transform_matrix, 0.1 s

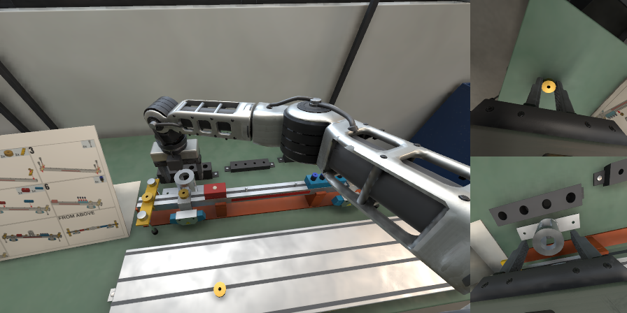R 465 98 85, 0 -1 -100, -1 -100 1, 84. L 188 564 13, 0 0 -100, 97 25 0, 25. Base. Head -7 46. Camera 120 -10 507, 69 -8 -72, -12 -99 0
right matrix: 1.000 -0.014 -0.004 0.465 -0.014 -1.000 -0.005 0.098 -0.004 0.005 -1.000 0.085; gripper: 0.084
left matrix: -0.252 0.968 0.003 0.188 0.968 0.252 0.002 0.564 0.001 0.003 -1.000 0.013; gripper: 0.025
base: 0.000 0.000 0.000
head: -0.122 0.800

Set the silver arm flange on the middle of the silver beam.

right gripper: 0.044
left matrix: -0.252 0.968 0.003 0.188 0.968 0.252 0.002 0.564 0.001 0.004 -1.000 0.013; gripper: 0.000
